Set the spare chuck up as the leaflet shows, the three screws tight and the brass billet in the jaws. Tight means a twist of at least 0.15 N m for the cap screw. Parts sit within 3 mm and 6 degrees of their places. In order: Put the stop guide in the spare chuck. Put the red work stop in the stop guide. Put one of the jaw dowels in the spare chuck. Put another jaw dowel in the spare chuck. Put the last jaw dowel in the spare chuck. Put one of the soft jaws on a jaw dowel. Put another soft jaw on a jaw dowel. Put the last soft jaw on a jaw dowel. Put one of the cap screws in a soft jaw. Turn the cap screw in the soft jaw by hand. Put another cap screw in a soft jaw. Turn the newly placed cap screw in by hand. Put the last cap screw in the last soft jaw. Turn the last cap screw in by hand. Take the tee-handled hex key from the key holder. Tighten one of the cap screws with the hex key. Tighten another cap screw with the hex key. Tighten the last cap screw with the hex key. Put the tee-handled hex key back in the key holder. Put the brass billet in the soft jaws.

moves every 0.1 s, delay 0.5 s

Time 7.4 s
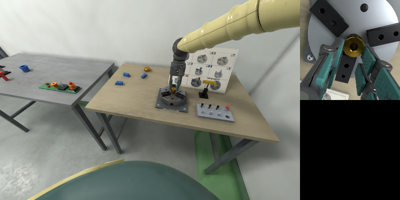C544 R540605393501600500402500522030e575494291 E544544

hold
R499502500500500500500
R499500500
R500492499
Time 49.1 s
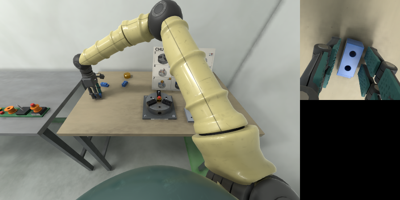C544 R408624396500600500508500400040e514517365 E479544

R500498500
R500491500
R500483499500501500500
R501473498500503500500e506488495
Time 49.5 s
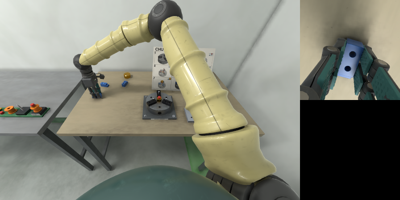C544 R408624396500600500508500400024e514517365 E479544

R503467498500506500500e509485494
R509466497500510500500e512480492
R513470494500512500500
R515480494500510499500
R513489495499507499500
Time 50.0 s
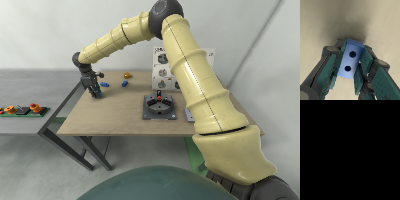C544 R408619395500600500507500400024e515514363 E479544

R507496497
hold
hold
R500500500
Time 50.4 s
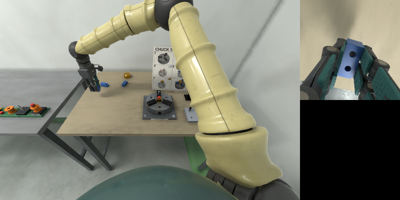C544 R413606394499600501492501400024e521505360 E479544

R501498500
R503491499
R508483498
R521479494500502500500e524486495
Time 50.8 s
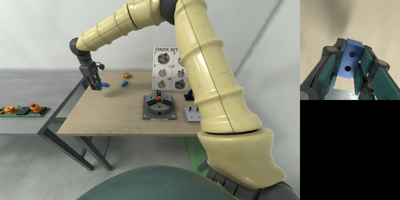C544 R415604393500600500488500401024e522504359 E479544

R534480491500504500500e535482494
R543485490500505500500e542481492
R548491488500505500500e545482491
R550496487499505499500e545485490
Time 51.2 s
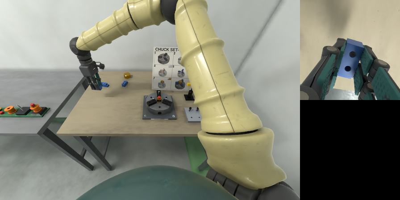C544 R416602392500600500488500401024e525501358 E479544

R551498487499506499500e545487490
R550499487499506499500e545488489
R550499487500506500500e544490488
R550499487500506499500e545491486
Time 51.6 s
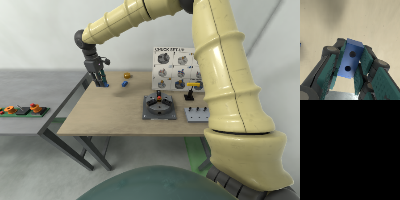C544 R432595389499600501482501402024e542493355 E479544

R549499486499505499500e544493485
R550500486499505499500e545495484
R550500486500506499500e546497483
R550500486500506499500
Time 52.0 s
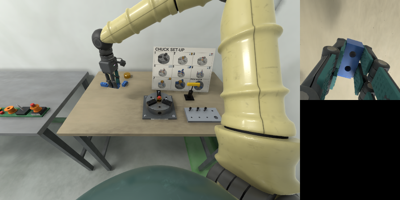C544 R454594383500600500473500404024e562488349 E479544

R550500487500506499500
R550499487500506499500
R550499487499506499500e549507479
R551500486499506499500e551511478
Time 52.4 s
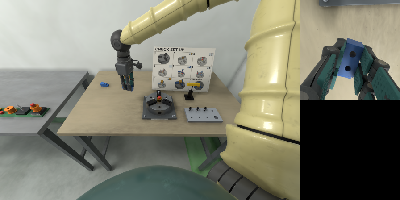C544 R475594377499600500466500406024e582486342 E479544

R551501487500505499500e550512475
R548502487500505499500
R544503488500504499500e544517477
R533507491e538525489
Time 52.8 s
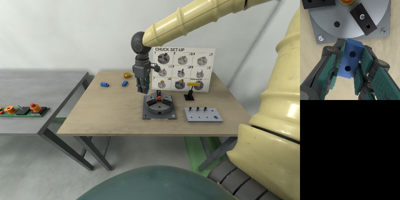C544 R497594371499600501457500410024e603487333 E479544

R521510495e529529501
R510509499e516523506
R503506500e508515507
Re502507505
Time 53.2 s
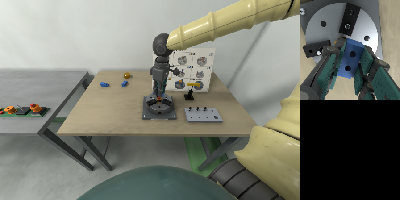C544 R518595366499600500450500413024e625494322 E479544

hold
R499500500
hold
hold
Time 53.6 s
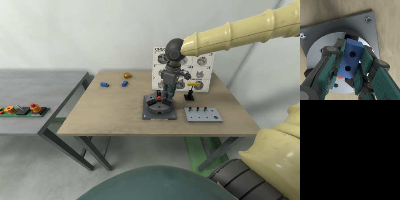C544 R526598363500600500450500414024e634504323 E479544

hold
hold
R499499500
hold
hold
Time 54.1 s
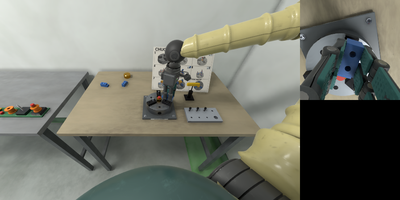C544 R526599364500600500450500414024e634504324 E479544

hold
R499501501500501500500
R498503502
R498502502
R499501501
R500502500
R500504499
R499504500
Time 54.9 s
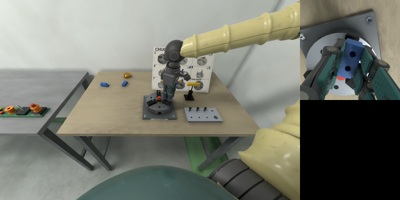C544 R526600364500600500449500414024e633504324 E479544

R499503500
R499503500
R500503499
R500502499
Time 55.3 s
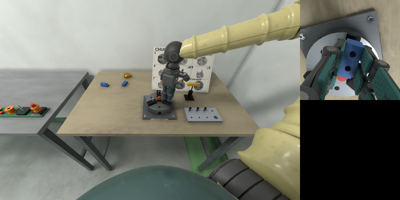C544 R526601364500600500449500414024e633504325 E479544

hold
hold
R500505500
R500509500
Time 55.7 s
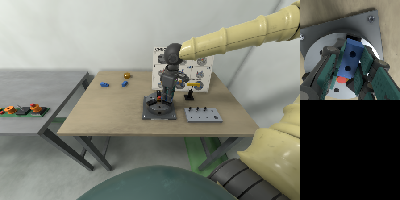C544 R526602364500600500449500414024e632504325 E479544

R500508500
R500504499500500500514
R499503499500500500508e501504502
hold
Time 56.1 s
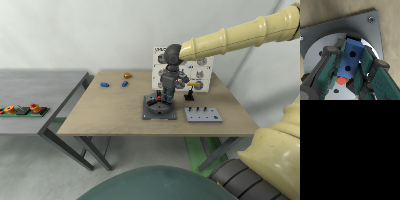C544 R526604364500600500449500414024e632504326 E479544

hold
R500497500
R500489500
R497481502
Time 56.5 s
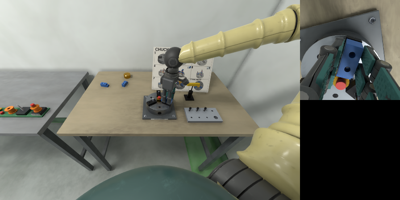C544 R526606364500600500449500414033e632505327 E479544

R485481512500495500500
R470487524500489500500e470488521
R461493533500482499500e461492531
R459496536500475500518
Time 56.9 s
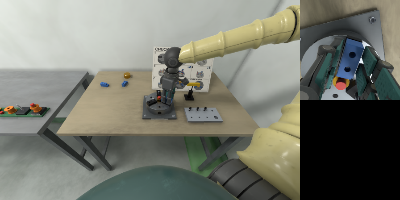C544 R526604364500600500449500414032e632505326 E479544

R459498536500472501500
R459499536500472501500e460505532
R458501537501472501500e461509532
R458501537501472501500e461510530
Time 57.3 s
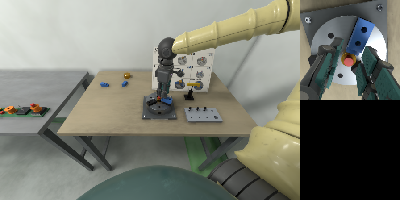C544 R515598373501600500463500407032e621501333 E479544

R459500536501472501500e461511528
R458501535501472500500e460513527
R459501535501472500500
R459501536501471501500
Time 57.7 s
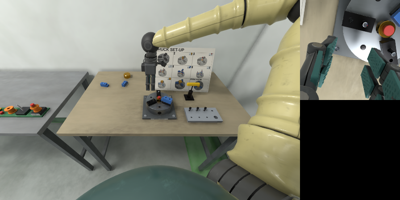C544 R497597389500600499504499400050e603502347 E479544

R459501536501472501500
R458502536501472501500e458521522
R458507536501472501500e458524521
R461513535501472500500e458526519
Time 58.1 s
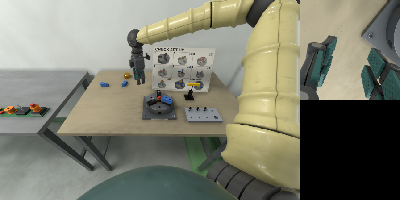C544 R479598405501600499545499411050e585507359 E479544

R466522531501474500500
R473530525501477501500
R483531516501485501500
R493527507502493501500
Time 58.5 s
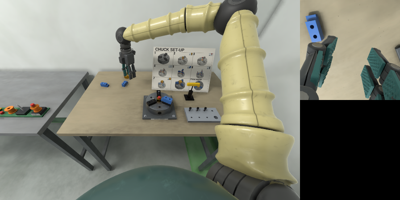C544 R461599421500600499578499437050e566516369 E479544

R498518502502497501500
R500509500501499500500
hold
hold
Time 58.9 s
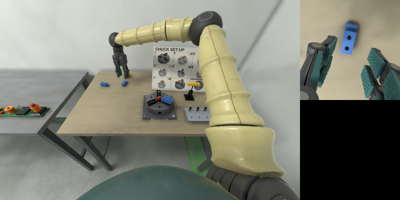C544 R450610431500600498594499465050e552527375 E479544

R500500500
hold
hold
hold
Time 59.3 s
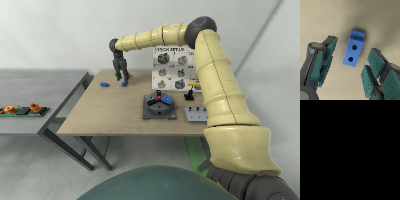C544 R449616432500600500595500468050e551529376 E479544

R502508498500500500490e504507503
R504517498500499500500
R503519499
R501515499
R500509499
R500505499
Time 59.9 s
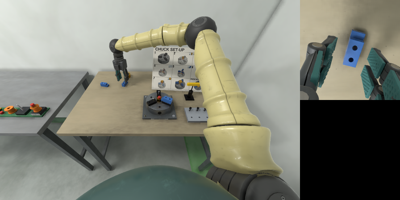C544 R449617432500600500595500468050e552530377 E479544

hold
R500501500
R499500500500500500460
hold
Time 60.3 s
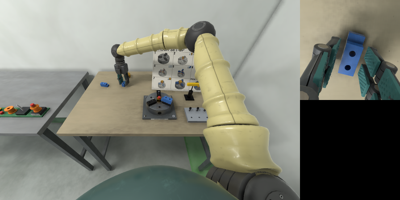C544 R450624432500600500595500469040e552533378 E479544

hold
hold
hold
hold
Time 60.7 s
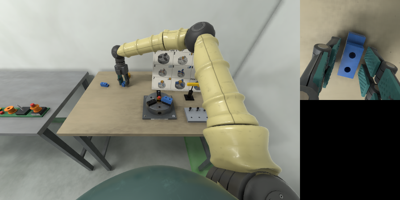C544 R450625432500600500595500469040e552533378 E479544

hold
hold
R500498500
R500491500
R500482499500501500500
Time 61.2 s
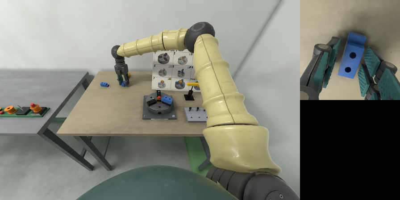C544 R450625431500600500595500469025e552533378 E479544

R501473497500503500500
R503466496500506500500e507485494
R507466493500510500500e511483493
R510471490500512500500e513482492
R511480488500510500500
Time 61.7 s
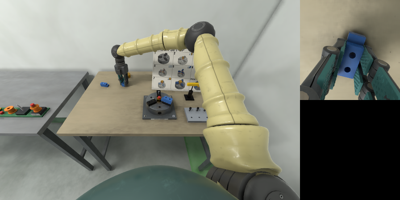C544 R450622431500600500595500469024e552531377 E479544

R508489489499506500500
R505496494499503499500
hold
hold
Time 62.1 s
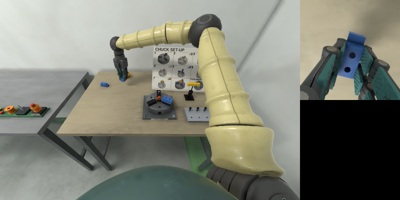C544 R452609429500600500591500458024e557524374 E479544

hold
R501491497
R504483493500502500500
R512478483500505501500
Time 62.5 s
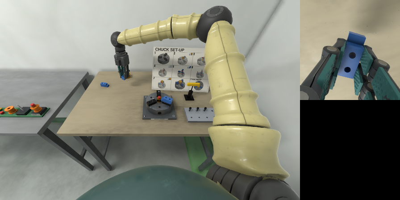C544 R455605426500600500587500450024e560521372 E479544

R520480473500507500500e528484488
R526484466500509500500e534484486
R529490462499510500500e536485484
R530495460499510500500e537486483
